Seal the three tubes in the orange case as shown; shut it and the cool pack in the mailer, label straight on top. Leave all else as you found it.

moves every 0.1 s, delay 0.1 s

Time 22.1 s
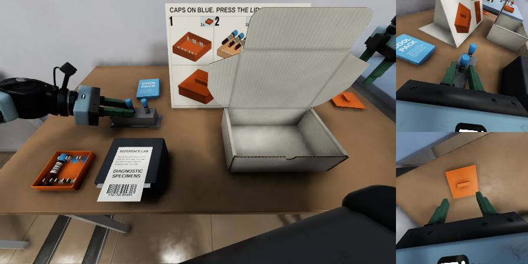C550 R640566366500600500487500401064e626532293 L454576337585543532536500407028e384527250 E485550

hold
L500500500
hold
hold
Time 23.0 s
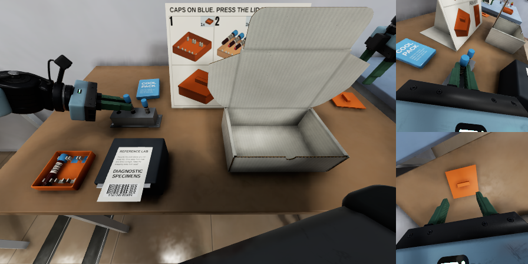C550 R640566366500600500487500401064e626532293 L455567336585543531533503406012e384522249 E485550

L504475489517516507500
L505482484525523511500
L505485483528526513500
L504487483529528512500
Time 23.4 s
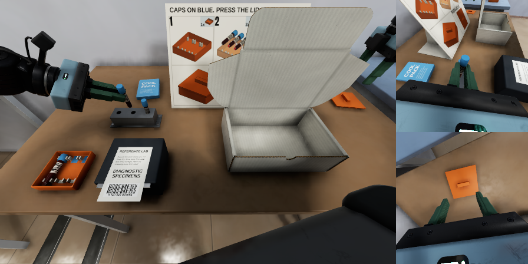C550 R640566366500600500487500401064e626532293 L456559331586546521506533406011e384519248 E485550

L504490482529529511500e502497501
L502493482528528510500e501497500
L501495482528529509500e501499501
L500499482528531508500e501502502
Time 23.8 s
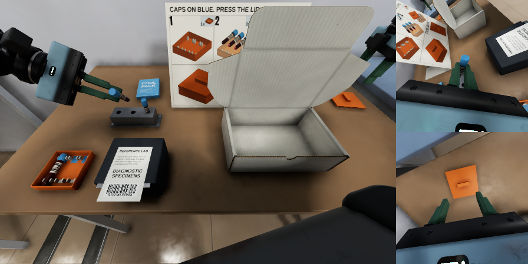C550 R640566366500600500487500401064e626531293 L458554322583556505457569442011e384518248 E485550

L499502483528531507500e501503503
L497502484527532506500
L496503484526532505500
L495504484525533504500
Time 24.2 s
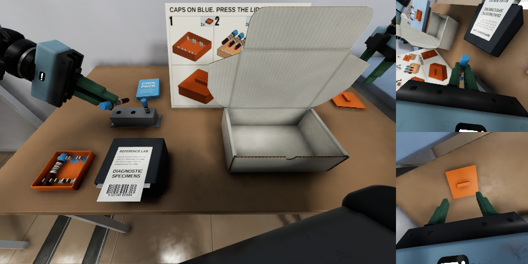C550 R640566366500600500487500401064e626531293 L456555315576565491435576501011e384520249 E485550

L494504484524534503500
L493505485524535503500e502501503
L492506485523535502500e502500503
L492506486522536501500
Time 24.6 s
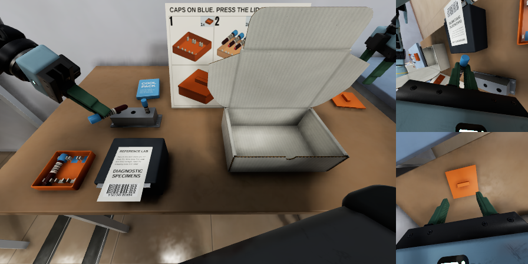C550 R640567366500600500487500401064e626532293 L454557309566572480445564553011e385522250 E485550

L490507487520537500500
L489508487519538499500
L488508488518538498500e502504504
L487508489516539498500e502503503
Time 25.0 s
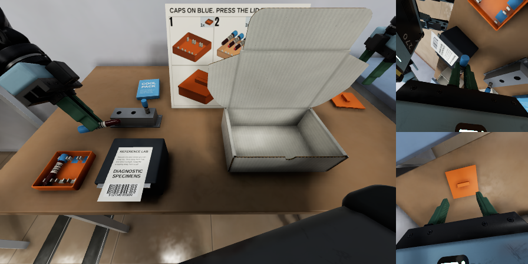C550 R640567366500600500487500401064e626532293 L449561302550581469495539592011e385524251 E485550

L486508490515539498500e502505504
L486509490514540497500e501505503
L485511491512540496500e500505503
L484512492510540496500
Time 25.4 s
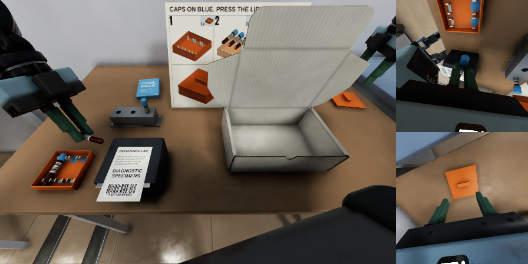C550 R640566366500600500487500401064e626531293 L443564298535586462546520587011e386526253 E485550

L483514493508541496500e501505502
L483515494507541495500e501497501
L484517494505539495500e502490499
Re500500500 L485517495504535496500e502487499
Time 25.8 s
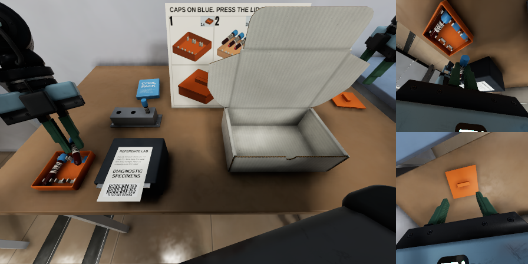C550 R640566366500600500487500401064e626531293 L436571295516589457589506545011e386526253 E485550

L487515497503529497500e501493499
L490512498502523498500e500501500
L493508498501516498500e499504500
L496504499501509499500e499503500
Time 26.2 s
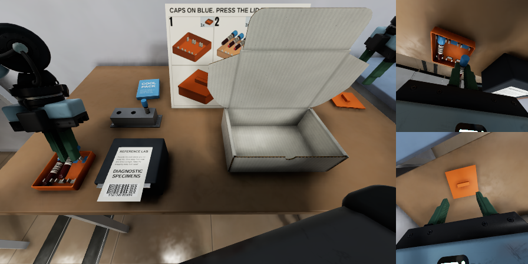C550 R640566366500600500487500401064e626532293 L430577293501590457600501504011e387524253 E485550

hold
L500501500500501500500
L500501500
hold
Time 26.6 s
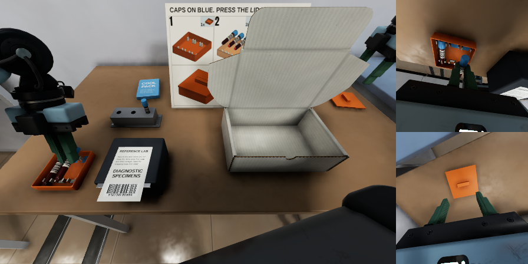C550 R640566366500600500487500401064e626532293 L430578294500591458600500500011e386525253 E485550

hold
L499506501
L498513502
L498513502
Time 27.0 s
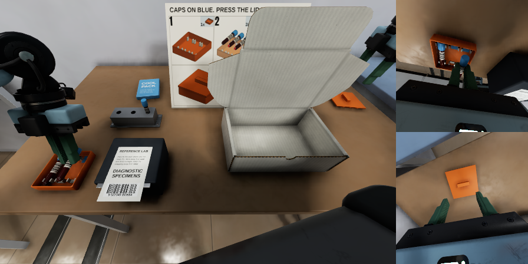C550 R640566366500600500487500401064e626532293 L429580294500590457600500500011e386527253 E485550

L499509501500500500514
L500505500500500500505
hold
hold
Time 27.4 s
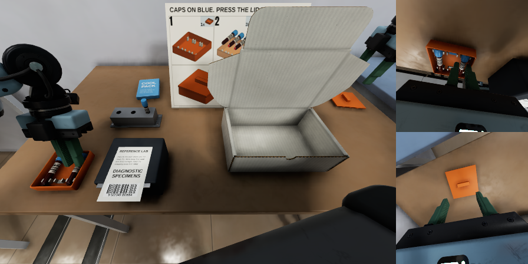C550 R640566366500600500487500401064e626532293 L429583294500590457600500500016e386528254 E485550

hold
hold
L500490500
L501480500500499500500
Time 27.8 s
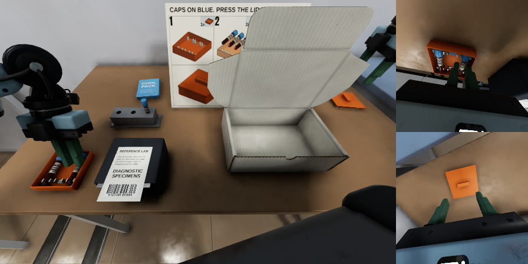C550 R640566366500600500487500401064e626532293 L429581294500590457600500500016e386527253 E485550

L504475502500492501500e502486498
L507476503500483502500e503485499
L512481505500472503500e502489499
L515489506499463505505e500492497
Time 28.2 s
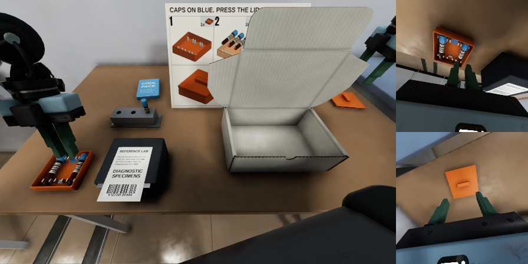C550 R640566366500600500487500401064e626532293 L432571295508591458597503526016e387522253 E485550

L516493508497459505500e500493497
L516495509496459504503e500495498
L516496509495459504500e499495497
L516496509493458504500
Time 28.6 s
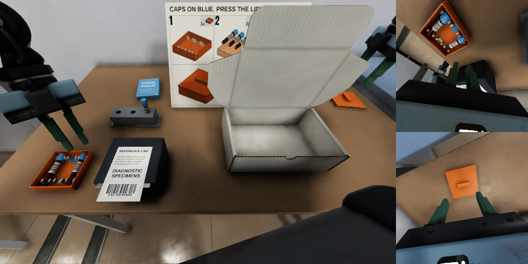C550 R640566366500600500487500401064e626532293 L440569300528589465556514582019e387519252 E485550

L516497509491458503500
L515499510490459502503
L514499511488460502500e499495496
L513499511486460501503e500495498
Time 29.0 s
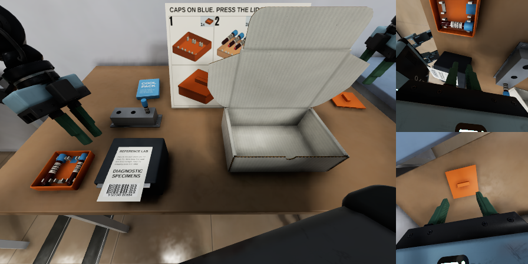C550 R640566366500600500487500401064e626532293 L447568304545585473498531595022e387518251 E485550

L512498511485461500500e499496497
L512498511484461499500e498497496
L511498511483462499500e498497496
L510498512481463498503e499497497
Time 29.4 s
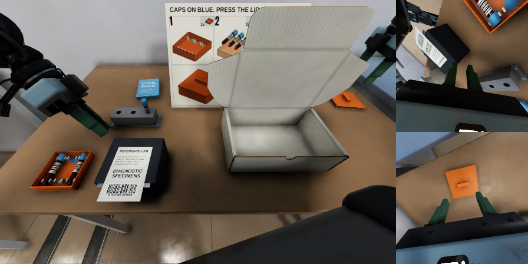C550 R640566366500600500487500401064e626532293 L452567309559579483448553567026e386516250 E485550

L509498512480463497500e499498498
L508499513479464496500e499498498
L508498513477465495500e499499498
L507499513476465494500e499499498
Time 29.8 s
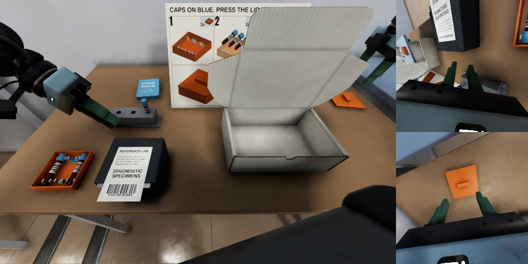C550 R640566366500600500487500401064e626532293 L455566314569571492430570518025e386516249 E485550

L506499513476466493500e496506498
L504498513475467492505
L503500513474468491500
L503500513473469491497
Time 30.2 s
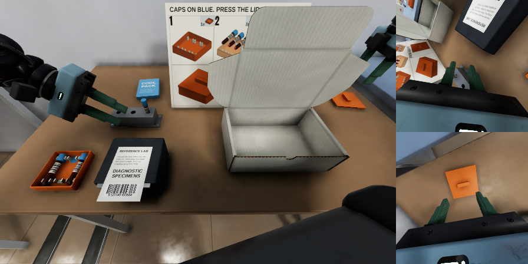C550 R640566366500600500487500401064e626532293 L457566320579562504446572457030e385517248 E485550

L502501513473470490500e496505497
L501502514472471489500e496509499
L499505514471472487500e498506500
L498506515472472486500
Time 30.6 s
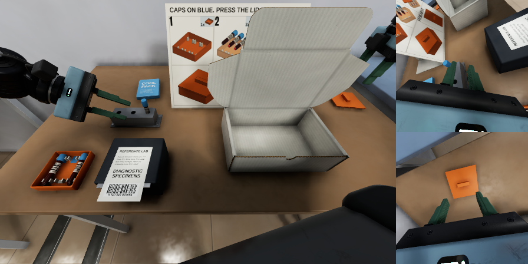C550 R640566366500600500487500401064e626532293 L457568327584551518493544410028e384519248 E485550

L498507514474474487500
L497507512476478488500
L498506510480482489500
L498506508484486492500
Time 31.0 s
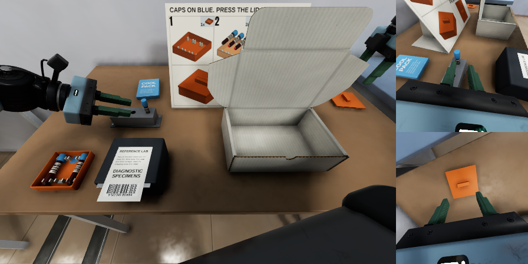C550 R640566366500600500487500401064e626532293 L457571332585544529528509404028e384521248 E485550

L499504505489490495500
L500501503494494497500
hold
L499500500
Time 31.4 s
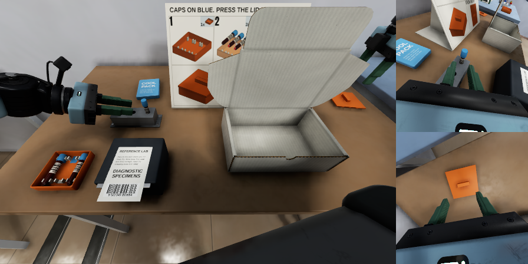C550 R640566366500600500487500401064e626532293 L456571333585543532535500406028e384521248 E485550

L499500500500500500500
hold
hold
L506503502
L513506505
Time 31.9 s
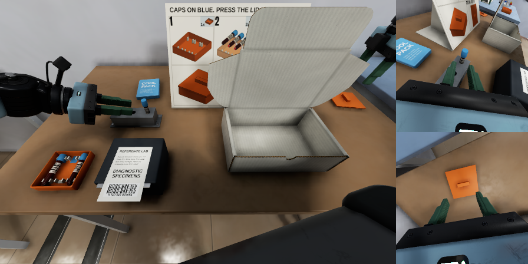C550 R640566366500600500487500401064e626532293 L456571333584543532536500407028e384522249 E485550

L518509506
L519509506
L514507506
L509505504
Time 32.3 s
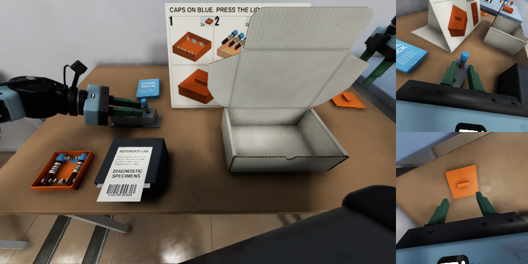C550 R640566366500600500487500401064e626532293 L464575336585543532535500406028e387524254 E485550

hold
L501500500
hold
L500500500500500500472
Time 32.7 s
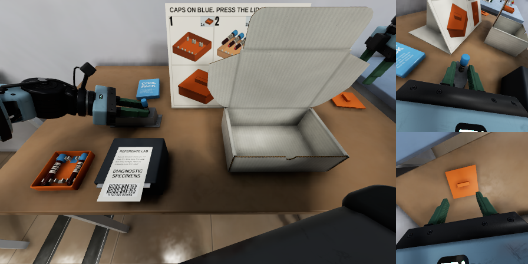C550 R640566366500600500487500401064e626532293 L465576337585543532535500406028e388524254 E485550

hold
hold
hold
hold
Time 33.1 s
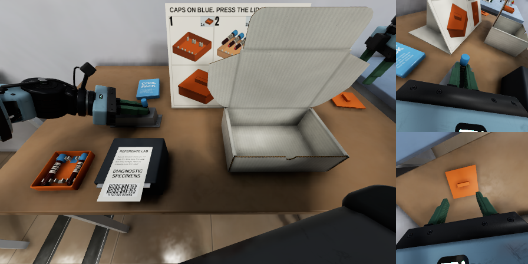C550 R640566366500600500487500401064e626532293 L465576337585543532535500406011e388524254 E485550

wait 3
L500488500
L499475499501500500500
L500469497504503501500
L501471495509508504500
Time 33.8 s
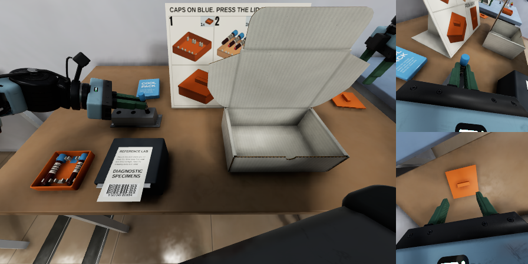C550 R640566366500600500487500401064e626532293 L465565336585543531532505405011e388519253 E485550

L501475490517516508500
L501481485525523511500e500492496
L501484482529527512500
L501487482530527512500
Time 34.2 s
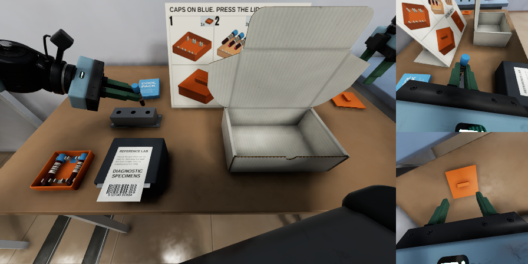C550 R640566366500600500487500401064e626532293 L466558330586547520500539408011e388515250 E485550

L499489483530528511500
L498493482529528510500
L497496482528529509500
L496499482528530508500
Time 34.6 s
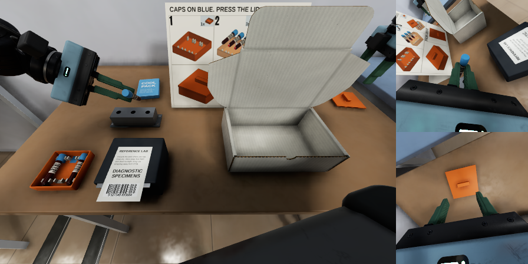C550 R640566366500600500487500401064e626532293 L465554322584555506458571443011e387516250 E485550

L494501484528530507500e499502500
L492502484528531507500
L491502484527532506500
L490504484525533505500
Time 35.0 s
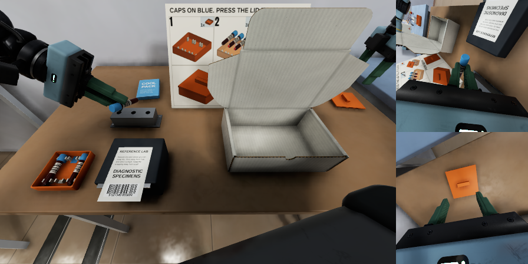C550 R640567366500600500487500401064e626532293 L462555315577564492436577503011e386518250 E485550

L489505485525533504500
L488506485524534503500e500503501
L487506485523535502500e500501500
L486506486523536501500
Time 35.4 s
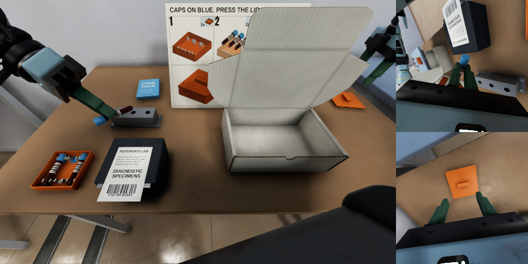C550 R640566366500600500487500401064e626532293 L456557308566572480450562560011e386520250 E485550

L484507487521537501500
L484508488520537501500
L483508488518538500500
L481508489517538499500e499504500
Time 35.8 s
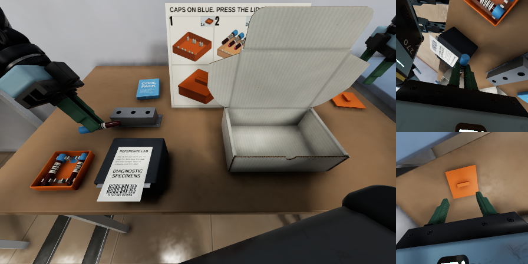C550 R640566366500600500487500401064e626532293 L449560303551581470495537593011e385523251 E485550

L480509490515539498500e500503501
L480510490514540498500e499505500
L479512491512540497500e500506502
L478512492510540497500
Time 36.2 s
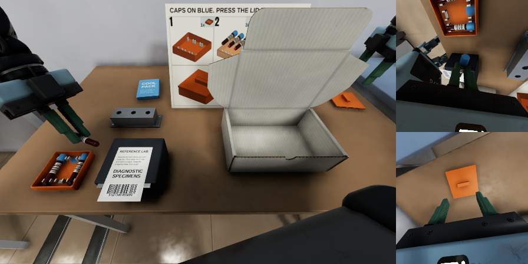C550 R640566366500600500487500401064e626532293 L440565298534586463552516584011e385525251 E485550

L477513492509541497500
L477516492507541497500e499503500
L478518494505539496500e501492498
L480517496503536496500e501490498
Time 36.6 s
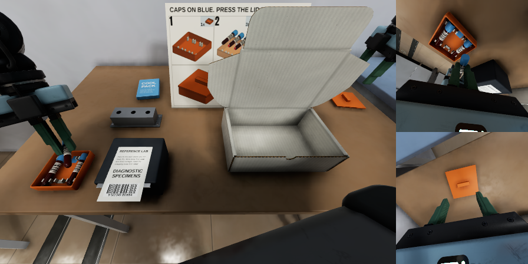C550 R640566366500600500487500401064e626532293 L429573295512590457594503533011e384526251 E485550

L483515497502530497500e501491498
L486511497502523498500e500493498
L490508498501515499500e499498498
L495505499501509499500
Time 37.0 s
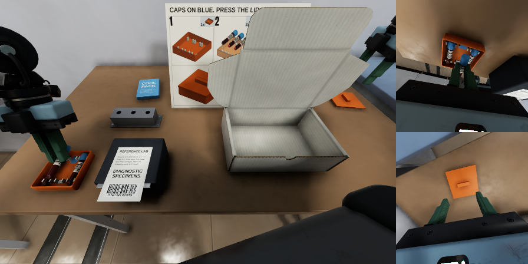C550 R640567366500600500487500401064e626532293 L423578294502590457600500505011e385524250 E485550

L498502500
L499500500500501500500
hold
hold
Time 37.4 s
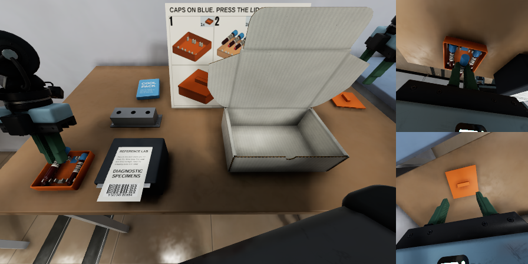C550 R640566366500600500487500401064e626532293 L423578294500591458600500501011e384524250 E485550

hold
L500506499
L499512499500501500500
L499513500
L500510500
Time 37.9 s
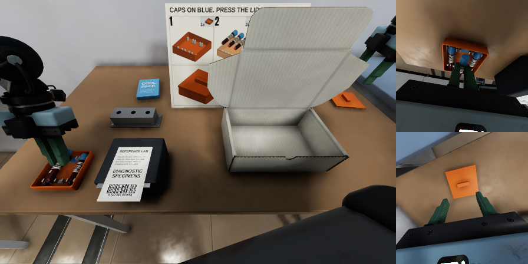C550 R640566366500600500487500401064e626532293 L423582293500591458600500500011e384526250 E485550

L500509500
L499508500500500500515
L500504500500500500505
L500501500
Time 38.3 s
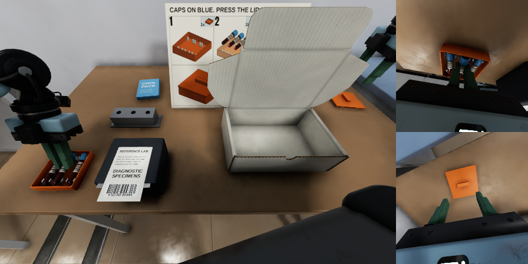C550 R640566366500600500487500401064e626532293 L422585293500590457600500500019e384527250 E485550

hold
hold
hold
L500491500
L499481500501500500500
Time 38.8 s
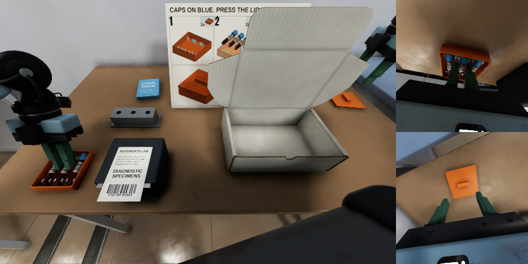C550 R640566366500600500487500401064e626532293 L423584293500590457600500500016e384527250 E485550

L496473500504499501500e497484491
R500501500 L492470500509497501508
R500509499 L485474500516495502500
R500518498 L478480500521493503526
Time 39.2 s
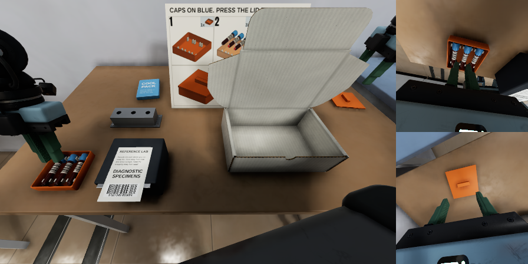C550 R640567366500600500487500401064e627533293 L420573293500595467600501503024e380521243 E485550

R500526498 L476482500524493503500
R499530498 L476482501525493503527
R499525498 L476481501524493503500
R500516498 L476480501524493503527
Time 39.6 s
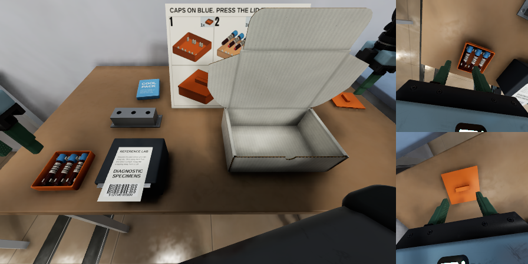C550 R639580365500600500487500401064e630538290 L408564294496600508599503516065e371521224 E485550

R500507499 L476481500523493503500e487513461
L478483500521493503531e490516467
L483488500515495503500
L490492501510497502500
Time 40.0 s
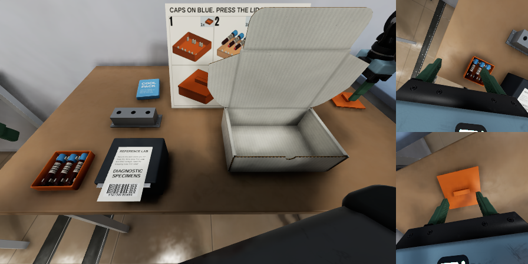C550 R640582365500600500487500401064e630539290 L399557294490593535597501526106e367527210 E485550

L496496501
hold
hold
R505505499
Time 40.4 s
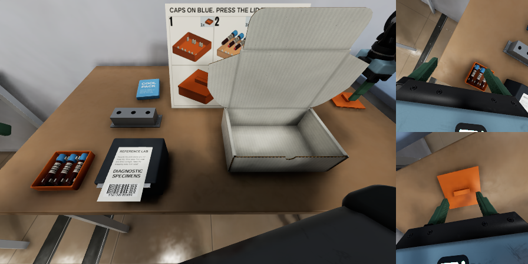C550 R640582365500600500487500401064e630539289 L397555294488591540596500527110e366527208 E485550

R509510498500501500500
R507512498 L500500500
R502511499
R500507500
